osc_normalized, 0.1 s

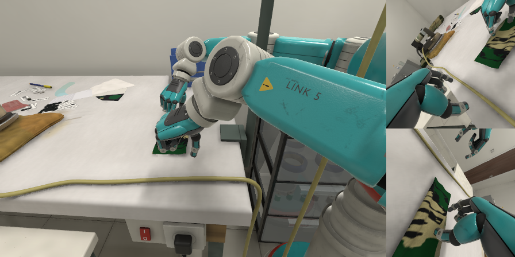R 487 -76 822, 12 0 -99, 35 94 4, 22, tips 10 9 82, 10 53 83, 4 29 49, -6 27 43, -14 26 39. L 450 106 864, 5 -15 -99, -98 18 -8, 27, tips 10 -6 82, 10 -56 83, 4 -29 49, -6 -27 44, -14 -25 39. Camera 398 357 1058, 9 -85 -52, -100 -9 -3

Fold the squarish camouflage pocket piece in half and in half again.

[0.000, 0.012, -0.010, -0.011, -0.009, 0.107, 0.30, 0.000, 0.000, 0.000, 0.000, 0.000, 0.000, 0.000, 0.000, 0.000, 0.000, 0.000, 0.000, 0.000, 0.000, 0.000, 0.000, 0.000, 0.000, 0.000, 0.000, 0.000, 0.15, 0.000, 0.000, 0.000, 0.000, 0.000, 0.000, 0.000, 0.000, 0.000, 0.000, 0.000, 0.000, 0.000, 0.000, 0.000]
